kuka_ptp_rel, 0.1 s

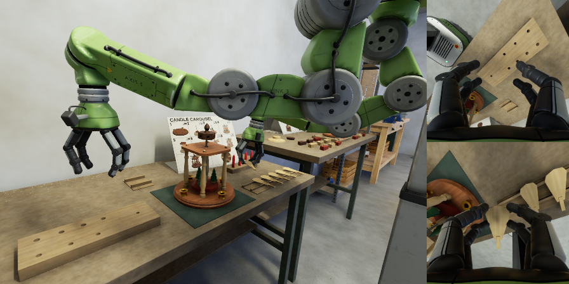R joints -11 -29 71 63 146 121 -89, 459 -88 879, 9 15 -99, -49 -85 -17, 29, tips 19 -23 146, 18 23 146, -18 24 146, -18 -24 146. L joints 41 -2 79 33 124 143 -55, 431 504 980, 0 -1 -100, 74 67 -1, 63, tips 19 39 146, 18 -39 147, -18 -39 147, -18 38 146. Torso joints 744. Base. Camera -91 635 1160, 71 -67 -22, -68 -74 5

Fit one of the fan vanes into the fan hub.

R: PTP_REL {A1 -0.44, A2 -1.35, A3 -0.05, A4 3.77, A5 0.08, A6 -0.66, A7 7.17}
R: GRIP(14.8)
L: GRIP(62.4)
